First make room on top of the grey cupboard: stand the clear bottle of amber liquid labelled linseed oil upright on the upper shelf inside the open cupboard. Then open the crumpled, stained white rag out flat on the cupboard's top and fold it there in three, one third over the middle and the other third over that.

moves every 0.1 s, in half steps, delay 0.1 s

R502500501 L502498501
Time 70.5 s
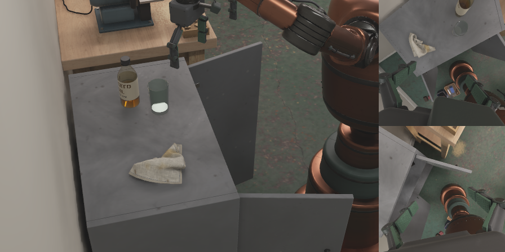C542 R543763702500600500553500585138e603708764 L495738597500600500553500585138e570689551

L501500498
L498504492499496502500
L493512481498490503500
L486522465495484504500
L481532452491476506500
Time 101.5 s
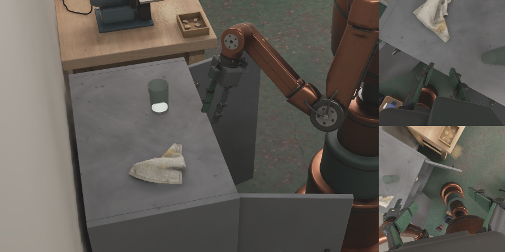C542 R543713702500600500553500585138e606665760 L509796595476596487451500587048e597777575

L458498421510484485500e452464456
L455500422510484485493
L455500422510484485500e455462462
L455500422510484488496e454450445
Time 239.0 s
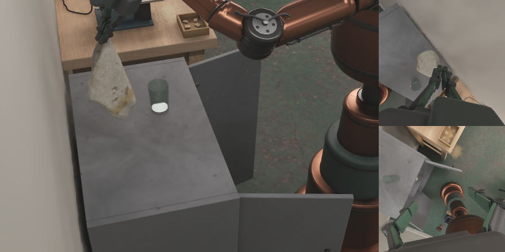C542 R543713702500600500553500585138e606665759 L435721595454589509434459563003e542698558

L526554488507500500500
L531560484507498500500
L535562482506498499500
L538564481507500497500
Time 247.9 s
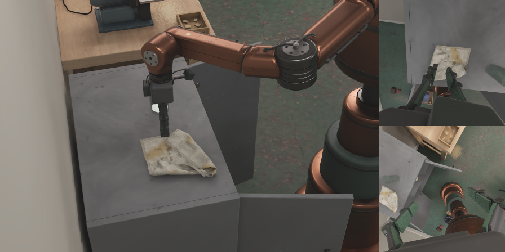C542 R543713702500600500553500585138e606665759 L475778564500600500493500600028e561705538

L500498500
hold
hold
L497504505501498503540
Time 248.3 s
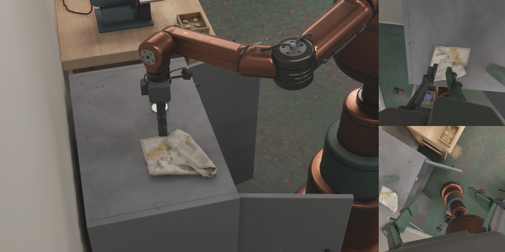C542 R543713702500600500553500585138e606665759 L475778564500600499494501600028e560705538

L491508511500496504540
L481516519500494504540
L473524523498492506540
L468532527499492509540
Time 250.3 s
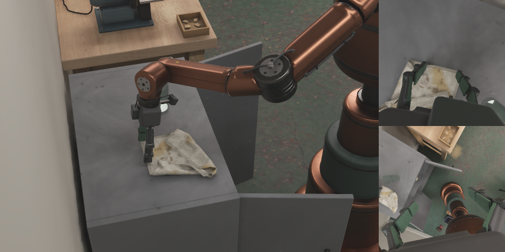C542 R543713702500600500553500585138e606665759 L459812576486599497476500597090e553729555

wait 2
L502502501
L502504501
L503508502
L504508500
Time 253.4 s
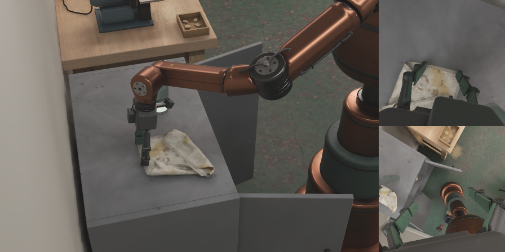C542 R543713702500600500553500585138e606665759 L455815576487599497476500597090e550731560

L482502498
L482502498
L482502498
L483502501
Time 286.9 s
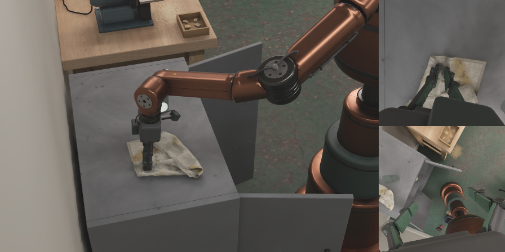C542 R543713702500600500553500585138e606665759 L461814562489599498485500599016e555729552

hold
hold
hold
L503504499
hold
L502506501
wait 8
L503504499
hold
L502506501500500500494
hold
L502506501
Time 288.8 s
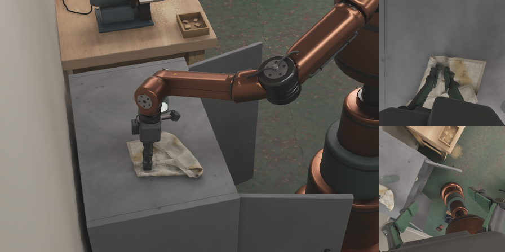C542 R543713702500600500553500585138e606665759 L461814562489599498485500599011e555729552

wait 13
L502506501
hold
hold
hold
hold
hold
hold
hold
hold
L502504501
hold
L502506501
hold
hold
hold
hold
hold
hold
L502504501
hold
hold
L502506501
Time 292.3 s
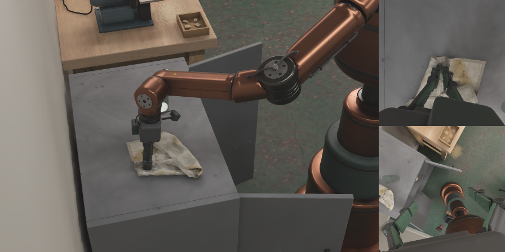C542 R543713702500600500553500585138e606665759 L461814562489599498485500599010e555729552

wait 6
L502504501
hold
hold
L502506501
hold
hold
L502504501500500500497
hold
L500506500
hold
L502506501
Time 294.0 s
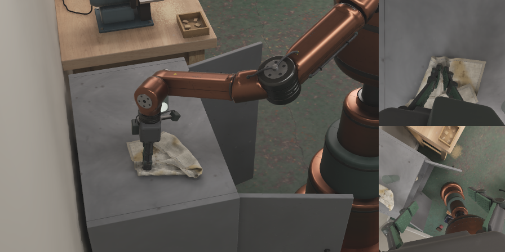C542 R543713702500600500553500585138e606665759 L461814562489599498485501599009e555729552

hold
L503504499501500498495
hold
hold
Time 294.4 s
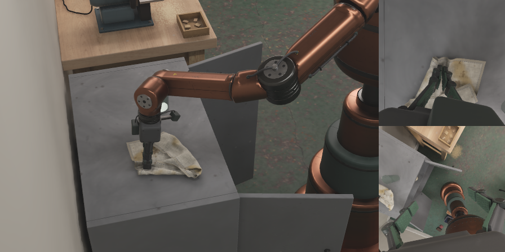C542 R543713702500600500553500585138e606665759 L461814562489599498485500599003e555729552

hold
L503506499
hold
hold
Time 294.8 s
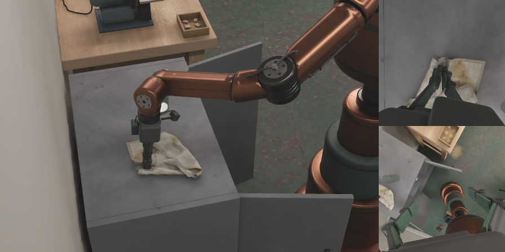C542 R543713702500600500553500585138e606665759 L461814562489599498485500599002e555729552

hold
hold
hold
hold
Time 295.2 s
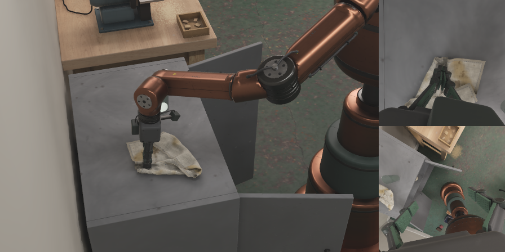C542 R543713702500600500553500585138e606665759 L461814562489599498485500599007e555729552

hold
hold
hold
hold
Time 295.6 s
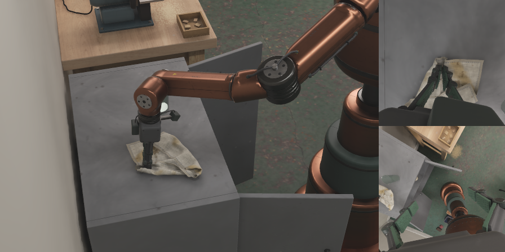C542 R543713702500600500553500585138e606665759 L461814562489599498485500599001e555729552

hold
hold
L502502497
L501496498
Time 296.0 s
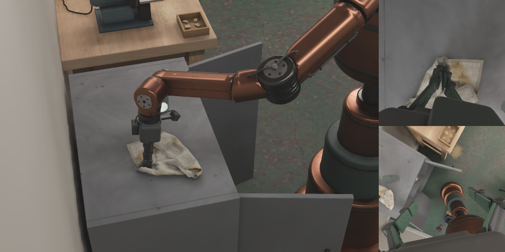C542 R543713702500600500553500585138e606665759 L461814562489599498485500599006e555729552

L502490497
L502480494
L500474496
L499472494
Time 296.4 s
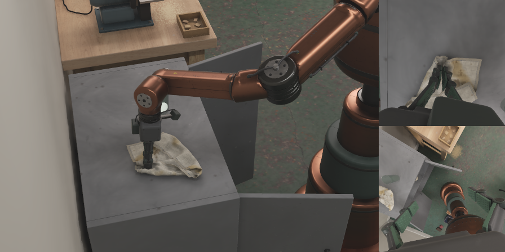C542 R543713702500600500553500585138e606665759 L462811561490599498485500599004e556727550

L498476496
L499482497
L501490498
hold
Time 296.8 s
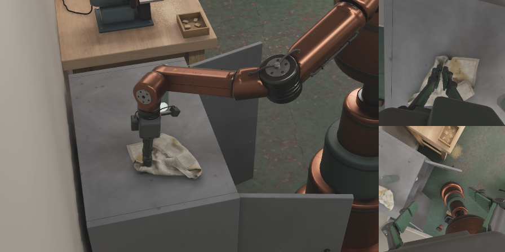C542 R543713702500600500553500585138e606665759 L461808560489599498485500599004e556726549

hold
hold
hold
hold
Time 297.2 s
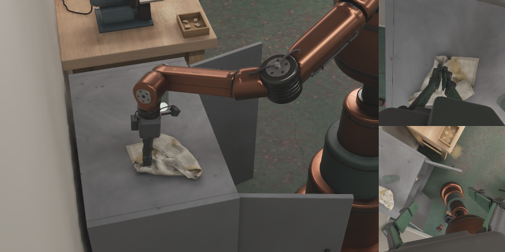C542 R543713702500600500553500585138e606665759 L461808560490599498485500599003e556726549

hold
hold
hold
hold
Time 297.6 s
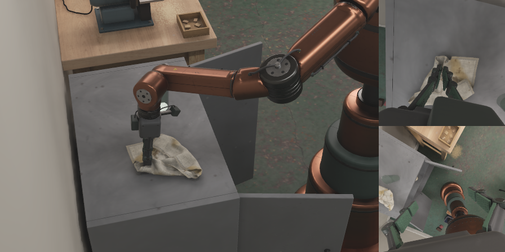C542 R543713702500600500553500585138e606665759 L461808560489599498485500599004e556725549

hold
L500508500
L503516499
L501518498
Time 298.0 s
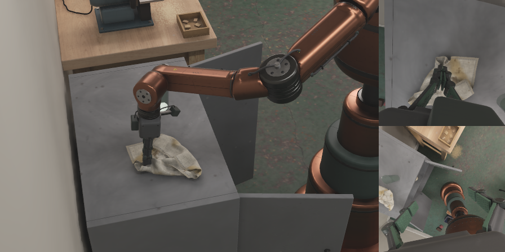C542 R543713702500600500553500585138e606665759 L461809560489599498485500599004e556726550

L501520498499500502528
L501514498
hold
hold
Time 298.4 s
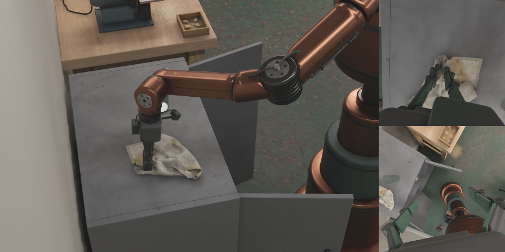C542 R543713702500600500553500585138e606665759 L461812560489599498485500599026e556727550

hold
L502490501
L502482501
L506466502
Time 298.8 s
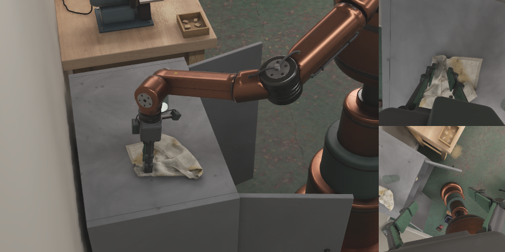C542 R543713702500600500553500585138e606665759 L462810560489599498485500599036e556727550

L515456502
L521452504
L523454505
L518464505
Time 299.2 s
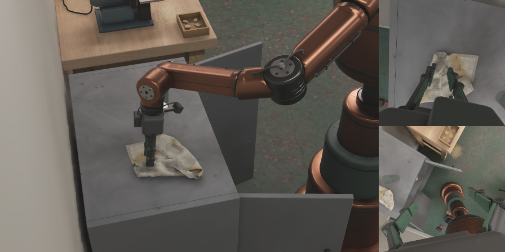C542 R543713702500600500553500585138e606665759 L464803561488599498485500599036e559723545

L514472504
hold
hold
hold
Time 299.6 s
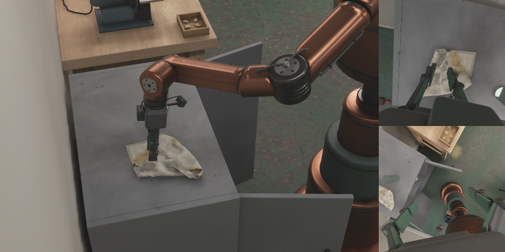C542 R543713702500600500553500585138e606665759 L466800561489599498485500599036e560721542

hold
L497500501500500500478
L493504503
L488506504501502498500
L483510508501504498500
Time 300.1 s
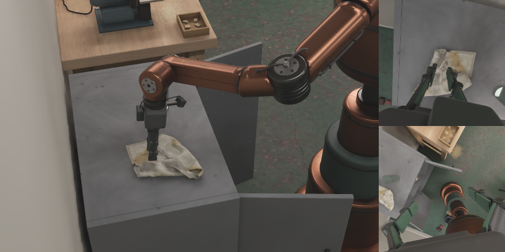C542 R543713702500600500553500585138e606665759 L465800561489599498485500599022e559721544

L479516508501506498500
L477522509500506500500
L481524507500506500500
L486528508
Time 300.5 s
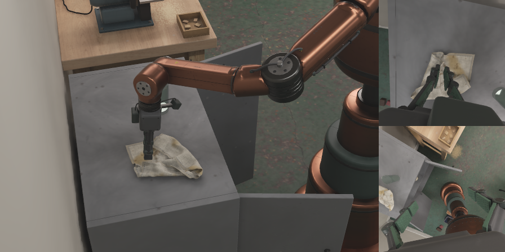C542 R543713702500600500553500585138e606665759 L461803562490600499488500599014e555724549

L491530504499504502500
L493534503
L494530501
L496526502
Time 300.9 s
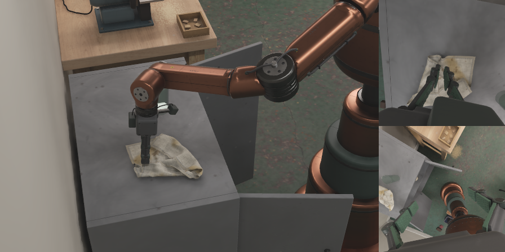C542 R543713702500600500553500585138e606665759 L459809563490599499491500600014e554727553

L499520502
L501516503
hold
hold
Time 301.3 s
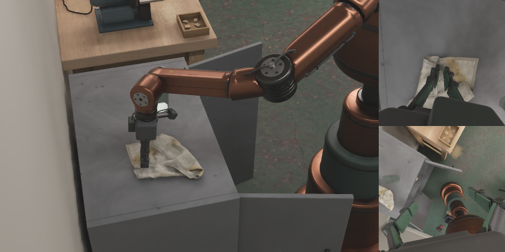C542 R543713702500600500553500585138e606665759 L459813563490599499491500600014e553729554

hold
hold
L501502498
L501504498
L500506500
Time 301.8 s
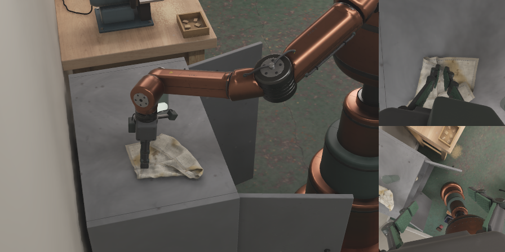C542 R543713702500600500553500585138e606665759 L459813563490599499491500600014e553729555

hold
L502506501
hold
hold
hold
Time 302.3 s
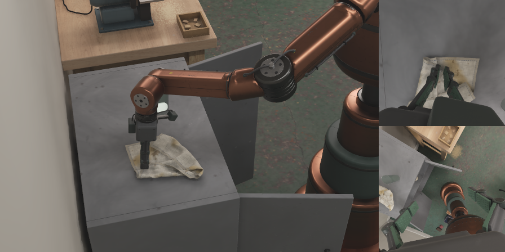C542 R543713702500600500553500585138e606665759 L459814563490599499490500600013e553729555

L501506498
L502506494501500498509
L502506489
L503506488500500500514
L503506488
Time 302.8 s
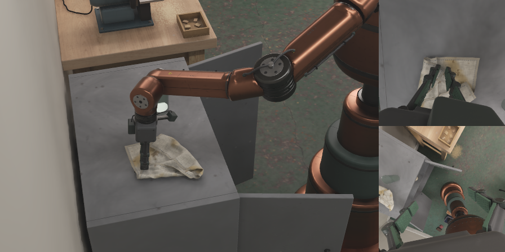C542 R543713702500600500553500585138e606665759 L459814562490599499491500600027e553729555

L503506488500500500509
L503506488
L502506489500500500508
L502508489
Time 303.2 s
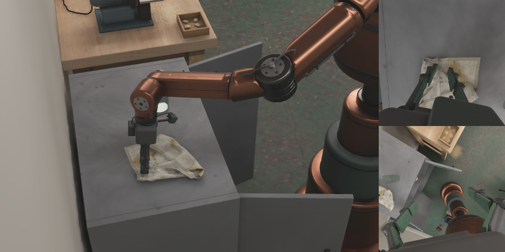C542 R543713702500600500553500585138e606665759 L459813560490599499490500600044e553729554

L504508490500500500509
L505508489
L505508489500500500509
L503508488
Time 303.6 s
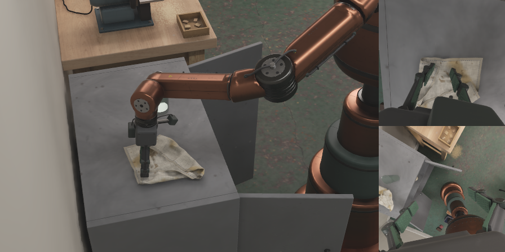C542 R543713702500600500553500585138e606665759 L459814558489599499491500600059e554729554

L503506488500500500508
L503508488
L504506490498500499508
L505506489
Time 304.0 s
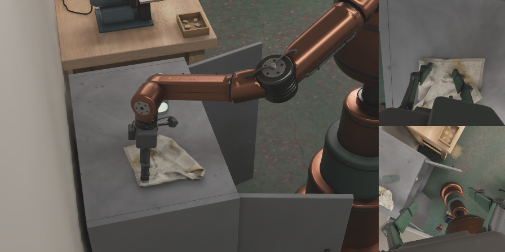C542 R543713702500600500553500585138e606665759 L459814556489599500491499600074e554729554

L504506490500500500507
L503508488
L502506489500500500506
L502506489
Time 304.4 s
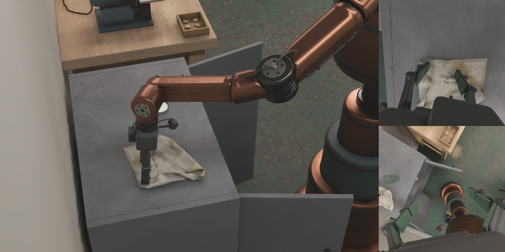C542 R543713702500600500553500585138e606665759 L460815554490599500491499600088e554729553

L502504494498500499505
L501506491
L502504494500500500505
L503506492
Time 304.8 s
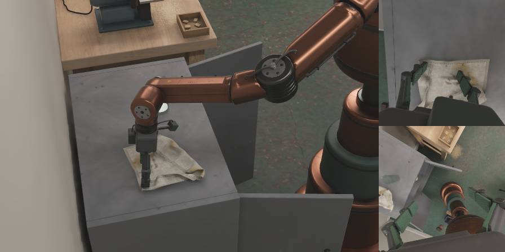C542 R543713702500600500553500585138e606665759 L460815553490600499491500600099e554729554

L503506492500500500505
L503506492
L500504493500500500504
L500506493
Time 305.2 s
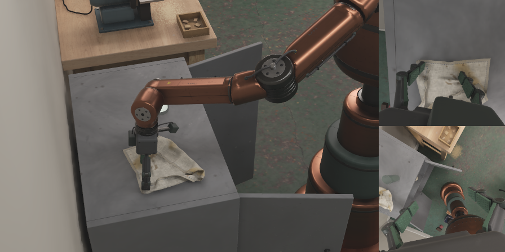C542 R543713702500600500553500585138e606665759 L460816552490600499491500600110e554729554

L500504493499500502504
L502506494
L502504494500500500504
L502506494
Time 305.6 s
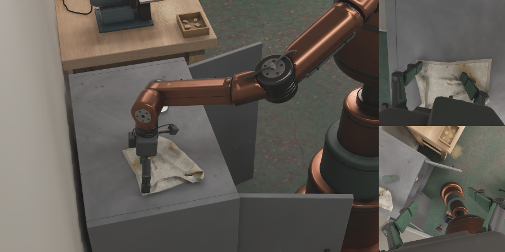C542 R543713702500600500553500585138e606665759 L460817550490599499490500600120e554729554

L500504496500500500504
L502504494
L502504494502500501503
L502504494
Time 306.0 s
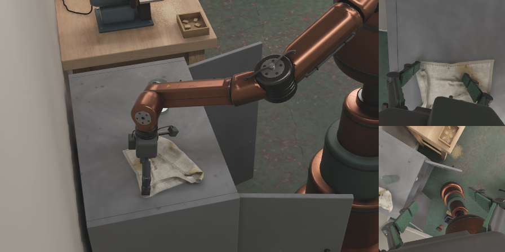C542 R543713702500600500553500585138e606665759 L460817549490599499491500600128e554729554

L500504496500500500504
L502504497500500500500
L500504496500500500503
hold
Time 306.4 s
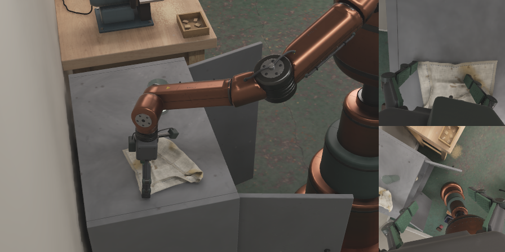C542 R543713702500600500553500585138e606665759 L460818548490600499491500600136e554730555

L501502498
L500504500
hold
L500504500
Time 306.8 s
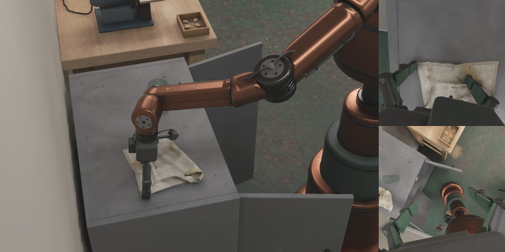C542 R543713702500600500553500585138e606665759 L460819548490599500490499600136e553730556

hold
hold
L502500501
L502496501
L500488500
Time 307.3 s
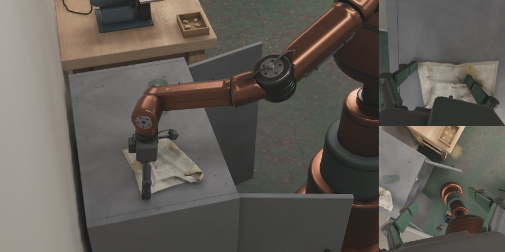C542 R543713702500600500553500585138e606665759 L460819548490600500491499600136e553730555

L500480500499500502490
L500472500499500502490
L503468502500500500490
L502466501500500500460
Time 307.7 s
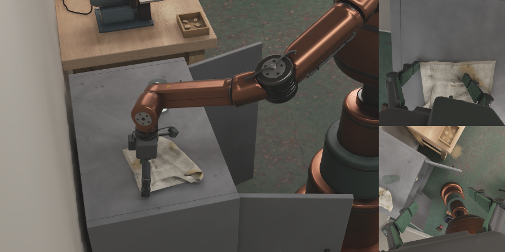C542 R543713702500600500553500585138e606665759 L460815548489599499490500600124e554728553

L502466501500500500460
L500468500500500500460
L502468501500500500460
L509470501500500500460
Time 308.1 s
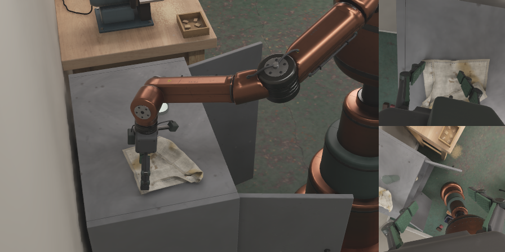C542 R543713702500600500553500585138e606665759 L460809548489599499490500600089e555725550

L516474505500500500460
L523478508500500500460
L528480508500500500460
L530484509500500500460
